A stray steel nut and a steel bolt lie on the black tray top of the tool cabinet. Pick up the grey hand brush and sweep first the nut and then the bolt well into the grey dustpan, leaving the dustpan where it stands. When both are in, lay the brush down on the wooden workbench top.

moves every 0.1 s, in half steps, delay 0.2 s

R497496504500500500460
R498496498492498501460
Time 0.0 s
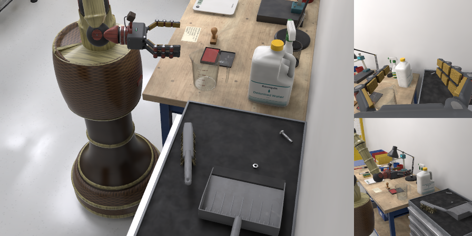C545 R498716562600507500499504400132e415629625

R499494490478494501460
R501492480464490501500
R502492470451486501500
R503492466445484502460
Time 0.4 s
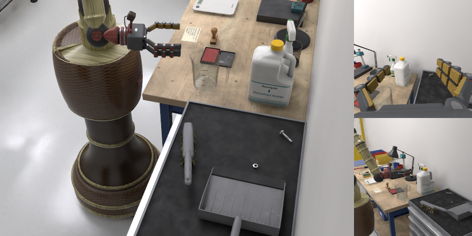C545 R499715559600508503504489401126e416630623

R501492466443484502460
R499490465441484499462
R499490467441484499500
R501490466443484500500
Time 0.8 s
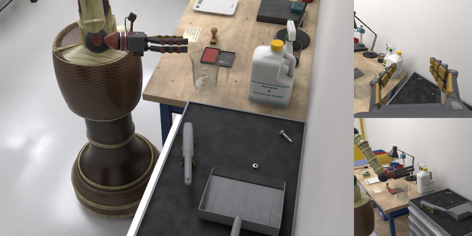C545 R499714551599512511516449415091e416632616

R501492466444484498500
R499492465442484497500
R499492465442482497500
R499492465442482497500
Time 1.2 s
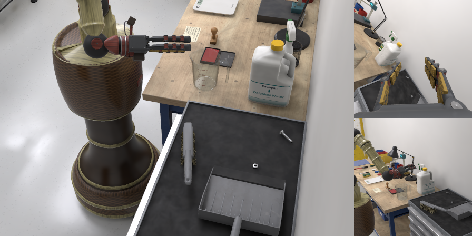C545 R499713543597518517524419447072e417634610

R499494465444482498500
R499494465444480496500
R497492465444480496500
R497494465444480496500
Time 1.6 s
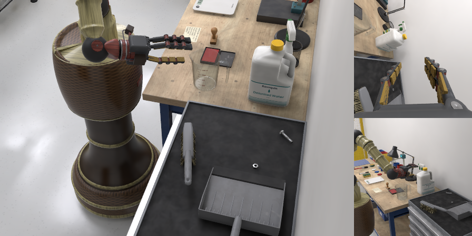C545 R500712535594525523527404489072e418637604

R497494465442480495500
R497494465442478495500
R497494465444478496500
R497494465446478496500
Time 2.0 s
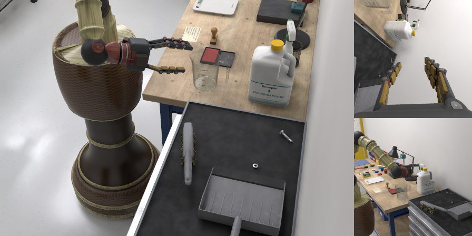C545 R499712527591532526523409534072e419639599

R497494465446476496500
R495494465444476498500
R495494465444476498500
R495494465446474496500
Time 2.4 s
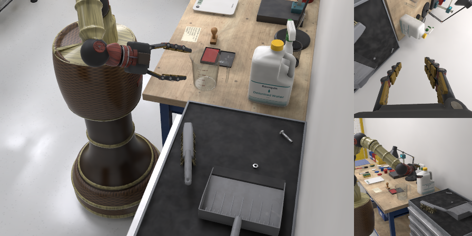C545 R499711519587540527513427567072e420641595

R495494463446472496500
R494496461446472496500
R493494463448472496500
R493496465448472498500
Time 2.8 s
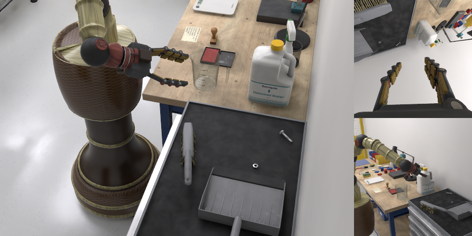C545 R498711510582550526492464593072e421645590

R493494463448470498500
R493494463448470498500
R494494461448470498500
R493494463447468500500
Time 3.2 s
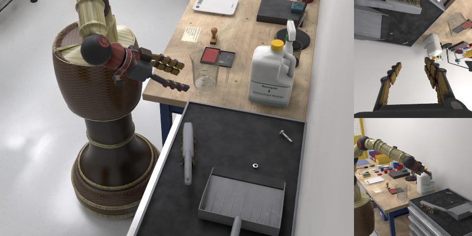C545 R497711501577559523470502595072e423648585

R491494462449468501500
R491492462449468501500
R492494460451466503500
R492492460451464503500
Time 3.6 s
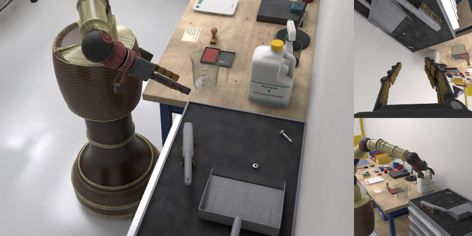C545 R495710492571568518448535578072e424650582

R492494460451464503500
R491492462451464505500
R489492464452464507500
R489490464454464507500
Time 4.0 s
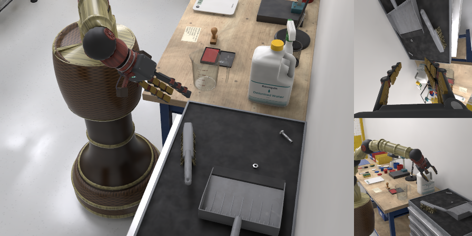C545 R494709483566574512431554549072e425653579

R489492462456466508500
R491492468463470507500
R493492479473478504500
R495494491484488502500
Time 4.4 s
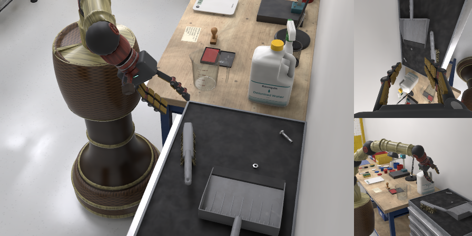C545 R492708475559581503419558509072e427656576

R496494499
hold
hold
hold
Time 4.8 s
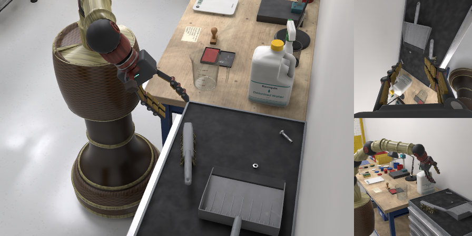C545 R491707472558582499418558497072e427656575

hold
hold
R497494506
R497494508
hold
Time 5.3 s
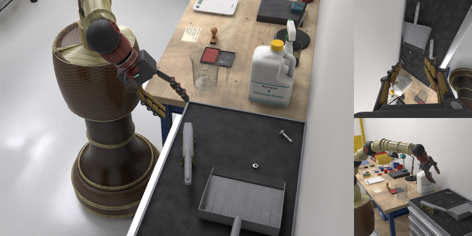C545 R491708472558582499418558497072e427656575

hold
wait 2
R497504504e503512490
R497514504e503524490
R497526504e503536490
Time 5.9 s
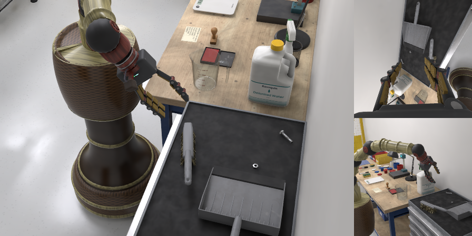C545 R491708473558582499418558497072e427656576

R497534504e503542490
R497538504e503542490
R497534504e503540490
R497526504e503538490
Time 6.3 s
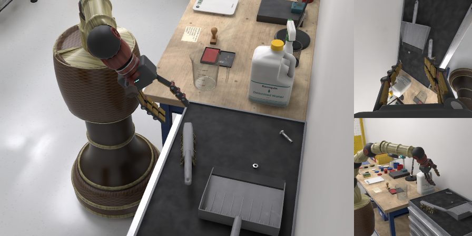C545 R491715473558582499418557497072e427662576

R497522504e503538490
R497526506e503538490
R499526504e505540491
R499524504e505540491
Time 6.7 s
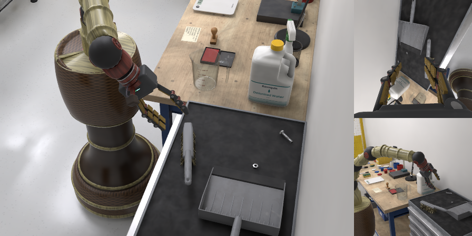C545 R491721473558582499418558497072e427669576

R499528504e503540490
R497528504e503540490
R497526504e503540490
R497524504e503540490
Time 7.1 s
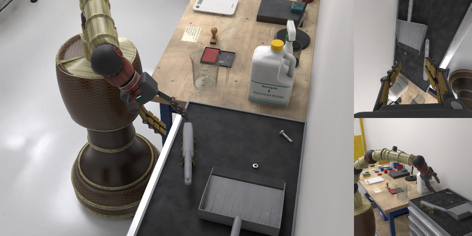C545 R491727473558582499418557497072e427674576

R497526504e503540490
R497526504e503540490
R499530504e503540490
R499528504e503540490
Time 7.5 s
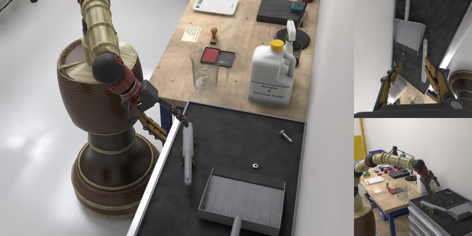C545 R491734473558582499418558497072e427680576

R499526504e503540490
R497524504e503540492
R497528504e503540490
R497528504e503540490
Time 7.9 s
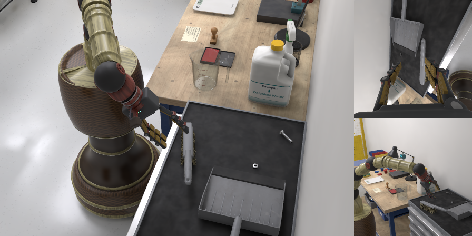C545 R491741473558582499418558497072e427689576

R498530502e503540490
R498526502e503538490
R497522504e503536490
R499524504e503536492
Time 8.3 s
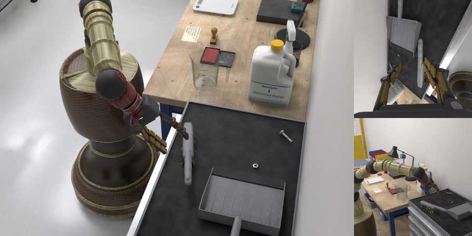C545 R491747473558582499418558497072e427694576

R499524504e503538492
R499526504e503538492
R497526504e503538490
R497524504e503538492
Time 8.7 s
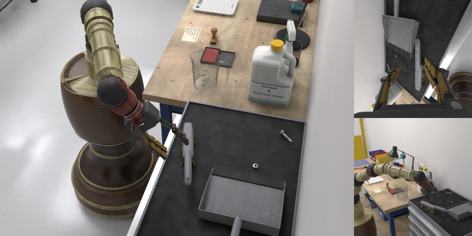C545 R491753473558582499418558497072e427700576

R498524502e503538492
R498524502e503538492
R499522504e503538492
R499514504e503538492
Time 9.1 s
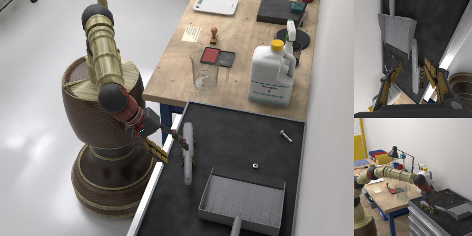C545 R491760473558582499418558497072e427708576

R499504504e503526492
Re503514492
hold
hold
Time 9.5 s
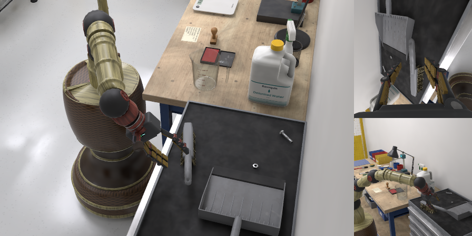C545 R491764473558582499418558497072e427712576

hold
R509512505
R519526507
R529536508
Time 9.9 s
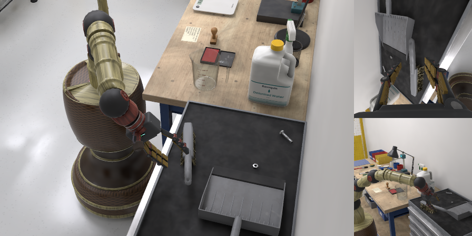C545 R492764473558582499418558497072e428712576

R531536509
R531538511
R529538510
R527532508500498500500
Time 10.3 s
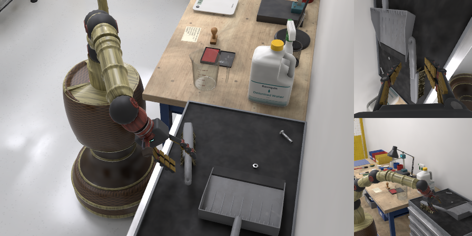C545 R499773474558582499418557497072e430714576

R521524505
R510512503
R501502504
Re502524498
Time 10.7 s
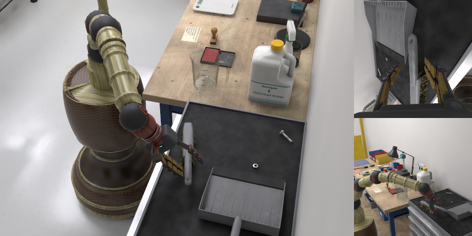C545 R503780475557582500418557496072e433716575

R497496504498500500460
R497496504498500500460
R499496504500500500460
R500496502
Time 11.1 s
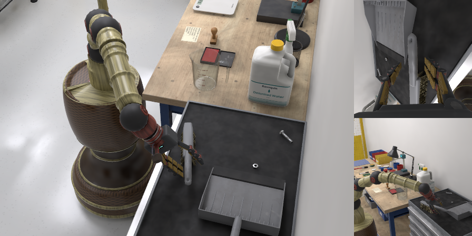C545 R503779475558582499418557496072e433716576

R500496502500500500460
R498496502500500500460e503518494
R497496504500500500460
R497496504500500500460
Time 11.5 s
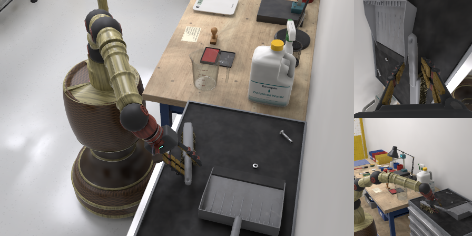C545 R503779475557582500418557496044e433717575

R499492504498500500465
R497494504
R497496504500500500500
hold
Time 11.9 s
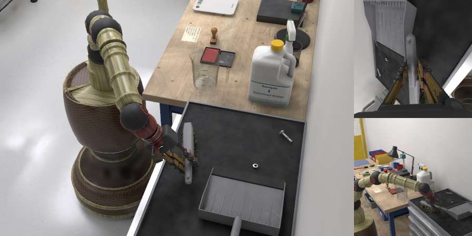C545 R503779475557582499418557496027e433717576

hold
hold
hold
hold
hold
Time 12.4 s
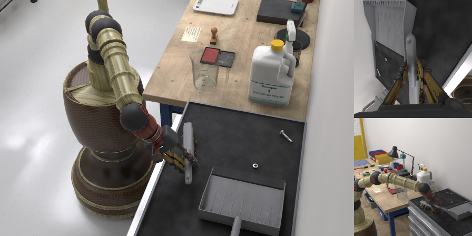C545 R503780475557582499418557496026e433718576

R500494502
hold
R497492504
hold
R497494504
R499492504
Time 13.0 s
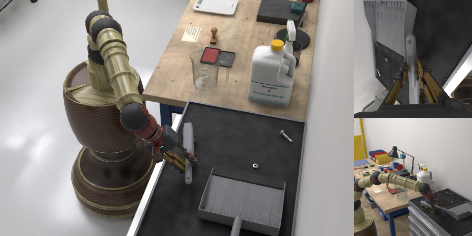C545 R503779475557582499418557496026e433717576

R500470502
R499446504502502500500
R504426513500510500500
R513424520500522500500
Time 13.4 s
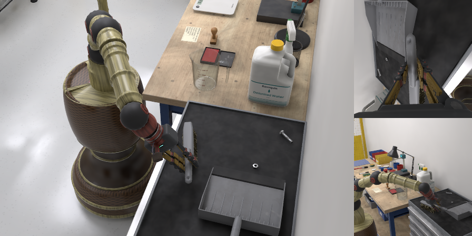C545 R503776475557582499418557496026e433716576

R520446529500530500500
R522480532502536500500
R524500532502538500500
R524498532500538500500
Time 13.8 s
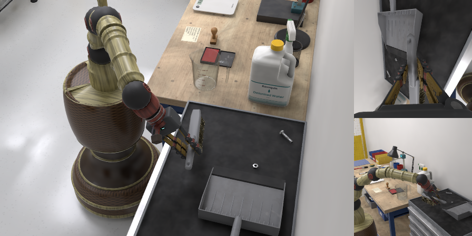C545 R506764478557582490418557507026e433709584

R523496534500536500500
R523496534502536500500
R523496534502538500500
R523498534500538500500
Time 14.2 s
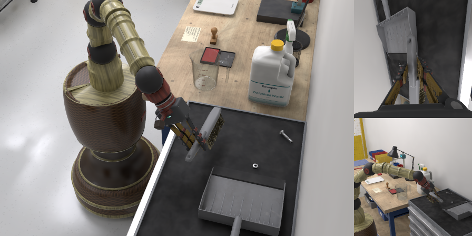C545 R512765484552581474424558530026e433702598

R523496534500538498500
R523496534500538498500
R521498533502536500500
R523498534502536500500
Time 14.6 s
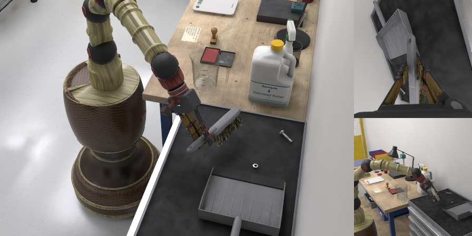C545 R518765491542581458438559552026e435697610

R523496534500538498500
R523496534500538498500
R523496534500538498500
R523496534500538498500
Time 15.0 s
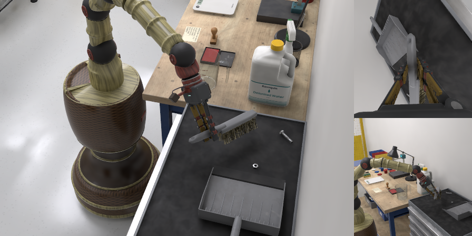C545 R523766497531580449453559565026e438696614

R523498534500538498500
R523496534500538498500
R523496534500538498500
R523496534500538498500
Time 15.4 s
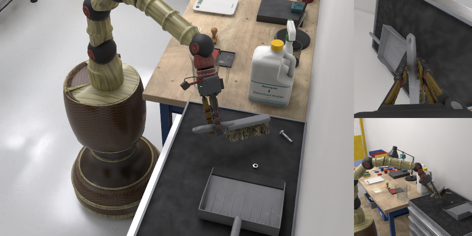C545 R529766504514580442476560577026e445698617

R523498536500538498500
R523498536498538498500
R523496534498536498500
R522500532498534498500
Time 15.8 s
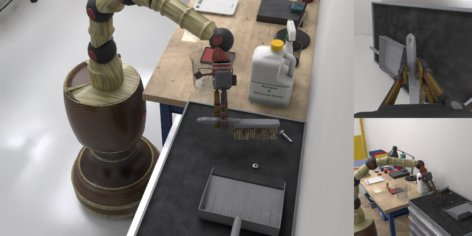C545 R534766511497580440500560580026e455702617

R515512522500526498500
R508522515500516498500
R501512508
hold
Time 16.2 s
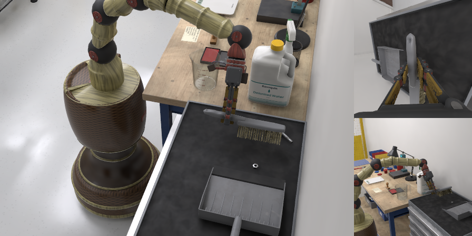C545 R539769516484580442518560578026e463706615

hold
R500496502
R500498500500500498500
R494500499505500497500
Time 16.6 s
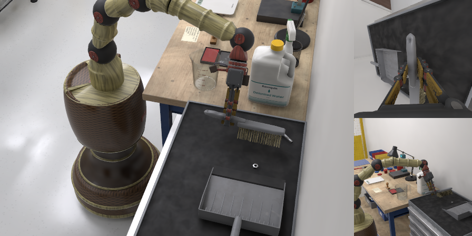C545 R539770517484580442519560578026e463706615

R488500498513500494500
R484504496520502491500
R485510494522502489500
R486522496515502492500
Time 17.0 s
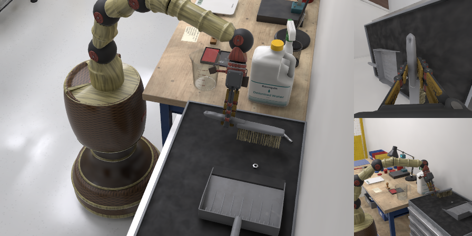C545 R538771516485584448520554582026e462706613

R494526501
R497516504500500498500
hold
R497494504
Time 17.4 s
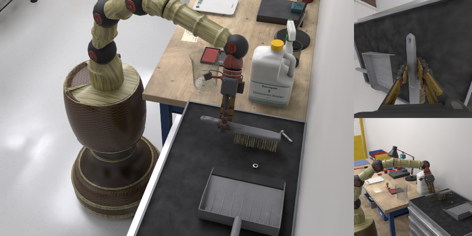C545 R536777515488589456523545586026e461707610

hold
hold
hold
hold
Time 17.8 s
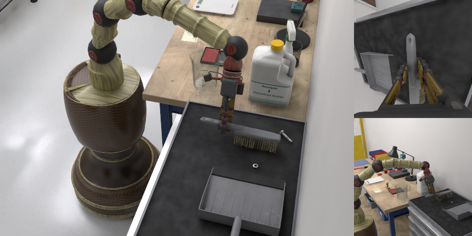C545 R536777515488589456523545586026e461707610

R500494502
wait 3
R499498504
R499502504
R497504504
R498504502
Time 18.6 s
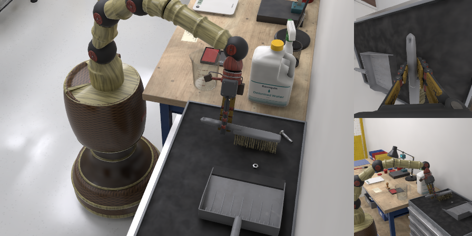C545 R536777515488589456523545586026e461707610

R498504502
R497504504
R497494504
hold
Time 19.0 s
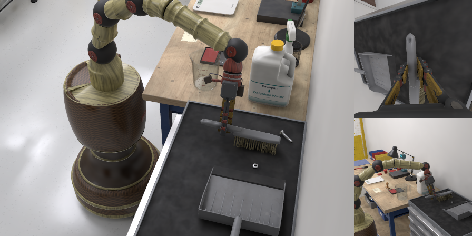C545 R536780515489589456523545586026e461707610

hold
hold
hold
hold
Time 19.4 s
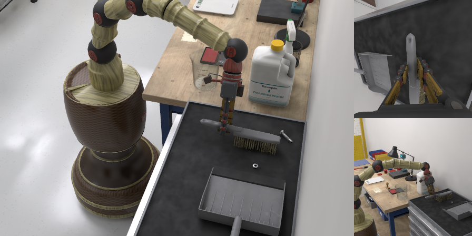C545 R536779515489589456523545586026e461707610

R500492502
R496492487
R473492411
R447494328
R439494311
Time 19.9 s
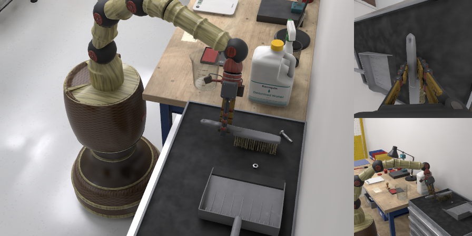C545 R535779512488589456523546586026e462709606

R451488351
R461478391
R468472404
R471474409e520590416
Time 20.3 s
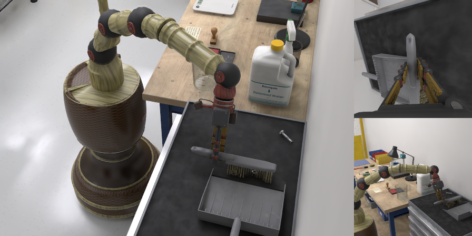C545 R524778477488590458523544587026e464721585

R479478436
R491476476
R506452525496500497500
R519440563
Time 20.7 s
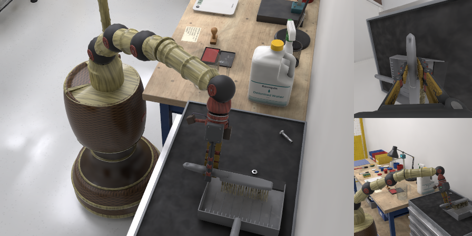C545 R519774461488590457523544587026e466733574

R532454588500502498500
R542480597504504499500
R548498596506506499500
R548500596505506497500
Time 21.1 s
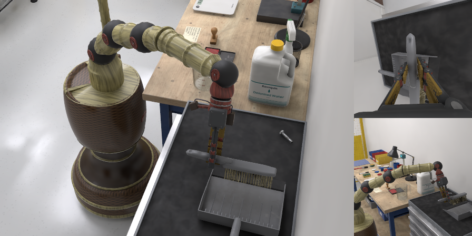C545 R524765474488589456524545586026e466723585

R546498600505506497500
R546494602505506497500
R548496600505506497500
R548500598505506497500
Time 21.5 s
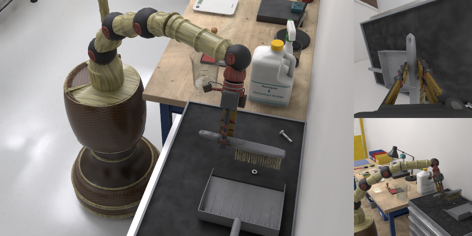C545 R535765494487590459528543586026e469717596

R548500598505506497500
R548496598505506497500
R548496598504506499500
R546498598504506499500
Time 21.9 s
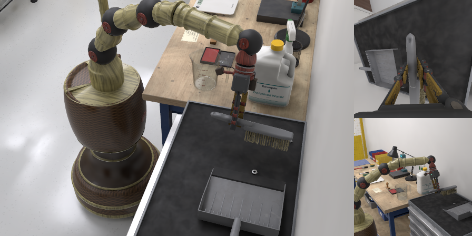C545 R546766515487592462533540586026e472714605

R545502594505504497500
R540504585505504497500
R527512561
R515520535
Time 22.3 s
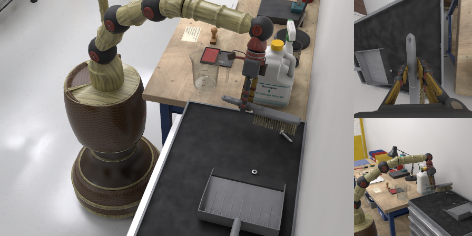C545 R555767532486593465536538586026e475713611

R504514515
Re513520496
hold
hold
